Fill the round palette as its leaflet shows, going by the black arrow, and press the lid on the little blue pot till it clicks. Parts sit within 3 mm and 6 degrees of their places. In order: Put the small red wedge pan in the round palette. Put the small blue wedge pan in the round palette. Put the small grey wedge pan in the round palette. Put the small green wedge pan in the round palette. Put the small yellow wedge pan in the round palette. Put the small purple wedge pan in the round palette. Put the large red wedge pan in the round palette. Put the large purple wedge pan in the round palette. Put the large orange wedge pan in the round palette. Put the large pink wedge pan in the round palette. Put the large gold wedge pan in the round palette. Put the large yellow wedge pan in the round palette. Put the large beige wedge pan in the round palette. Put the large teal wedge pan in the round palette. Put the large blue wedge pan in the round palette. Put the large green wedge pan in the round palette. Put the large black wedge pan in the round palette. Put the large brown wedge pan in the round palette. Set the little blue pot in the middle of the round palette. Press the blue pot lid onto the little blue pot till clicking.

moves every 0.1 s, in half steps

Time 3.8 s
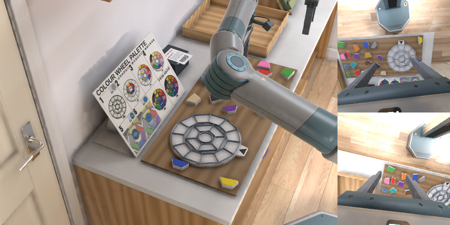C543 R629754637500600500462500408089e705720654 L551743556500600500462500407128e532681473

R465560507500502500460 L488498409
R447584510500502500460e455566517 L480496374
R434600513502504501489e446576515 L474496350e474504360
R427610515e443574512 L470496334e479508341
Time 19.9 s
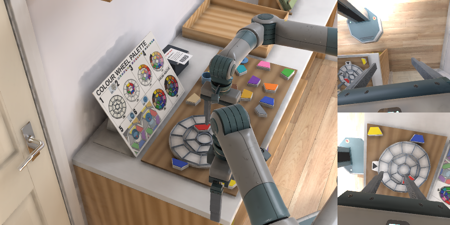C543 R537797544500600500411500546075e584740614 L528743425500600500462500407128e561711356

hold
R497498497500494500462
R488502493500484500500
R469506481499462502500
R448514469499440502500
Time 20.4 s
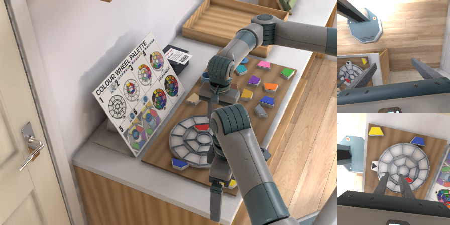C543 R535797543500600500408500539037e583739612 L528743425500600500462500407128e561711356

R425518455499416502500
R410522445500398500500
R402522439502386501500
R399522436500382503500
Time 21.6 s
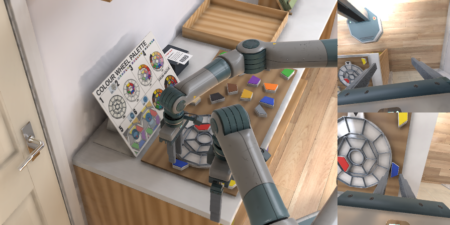C543 R497811520501600500454500411037e566739571 L528743425500600500462500407128e561710356

R496512499
hold
hold
hold
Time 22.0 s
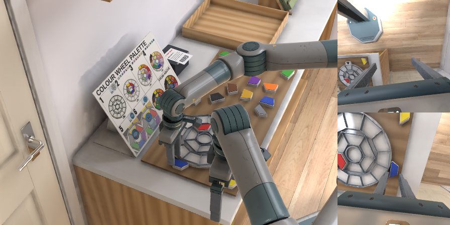C543 R496813520500600500456500410037e565740569 L528743425500600500462500407128e561710356

hold
R503506500
R503516500
R503520500
R503520500
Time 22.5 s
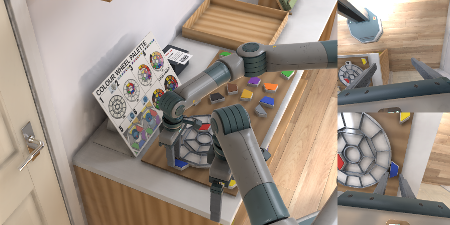C543 R496815520500600500456500410037e566741569 L528743425500600500462500407128e561711356

R503514500
R504508498500498500483
hold
R504500501
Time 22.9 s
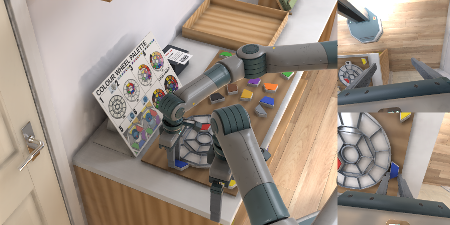C543 R496817520500600500456500410029e566742568 L528743425500600500462500407128e561711356

hold
R504498501
R504486501
R504470501499502502500
R509452505499508502500
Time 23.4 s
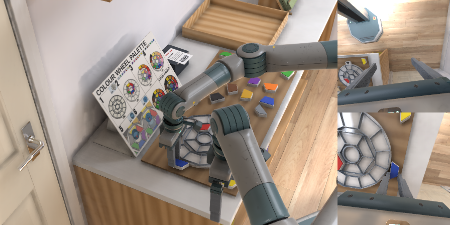C543 R496815520500600500456500410029e566741569 L528743425500600500462500407128e561711356

R518440513500518500500
R539444528500540500500
R561452543500562500500
R583468557498586499500
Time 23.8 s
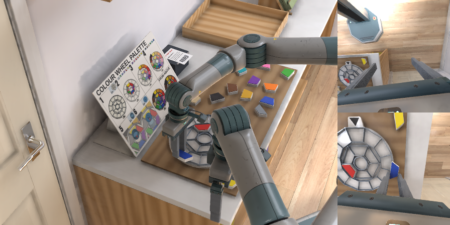C543 R502807524499600500438500422029e567737577 L528743425500600500462500407128e561711356

R599480565498604499500e540514617
R610490569498614499500e547524618
R614494570500618497500e551528611
R615496571500620497500
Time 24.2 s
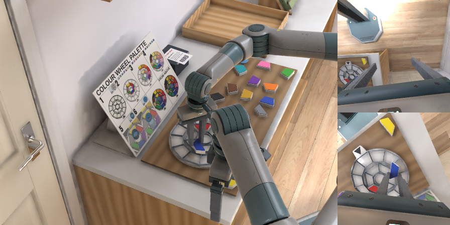C543 R516805533499600500407499463029e574740596 L528743425500600500462500407128e561711356

R614498570498620496500
R608504567500612497500
R596510560498600499500
R574516546498576499500
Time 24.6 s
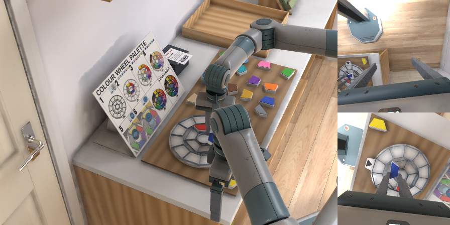C543 R534806544499600500404499529029e583743611 L528743425500600500462500407128e561711356

R551524532500552497500
R529524519500530497500
R515518510
hold
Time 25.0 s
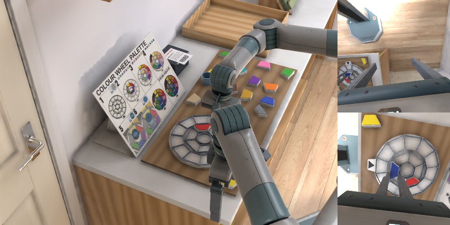C543 R538809547500600500411500545029e587747616 L528743425500600500462500407128e561711356

hold
hold
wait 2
R498500499
R495502496502498501500
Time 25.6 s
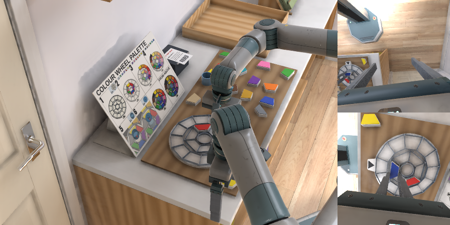C543 R538810547500600500411500546029e587747616 L528743425500600500462500407128e561711356

R497508495
R500512497
R500518500
R502522501499500502500
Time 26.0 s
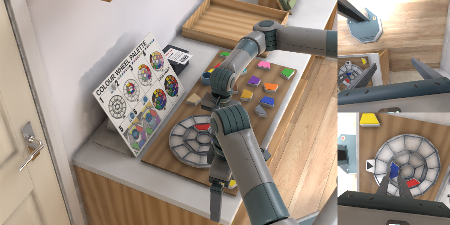C543 R538812546500600501411500545029e587748615 L528743425500600500462500407128e561711356

R502518501
hold
hold
hold
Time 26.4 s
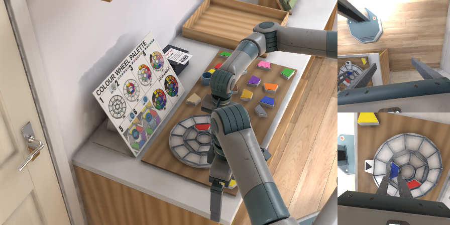C543 R538814547500600500411500545029e587750616 L528743425500600500462500407128e561711356

R502502501500500500514
R503502503500500500507
hold
hold
R503490500
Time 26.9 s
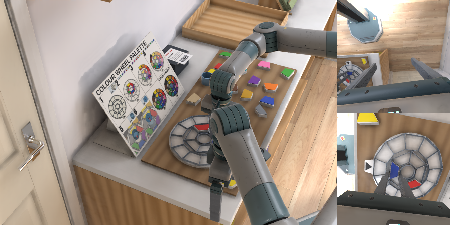C543 R538814547500600500411500545036e587750616 L528743425500600500462500407128e561711356

R502476501
R506462505500498500500
R515456513500494500500
R537460531500482500500
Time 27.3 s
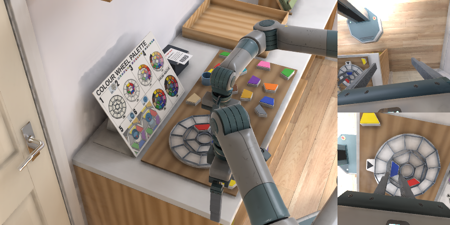C543 R538811547500600500410500544036e587747617 L528743425500600500462500407128e561711356

R563472556500468500500
R594484581500452500509
R617494603500440500500
R632498616500430500500
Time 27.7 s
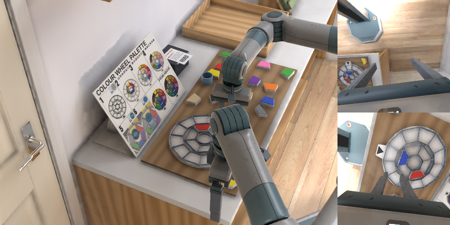C543 R550807558499600500403499524045e597745628 L528743425500600500462500407128e561711356

R641500624500426497500
R640504623500426497500
R632512616500432497500
R612522597501442498500
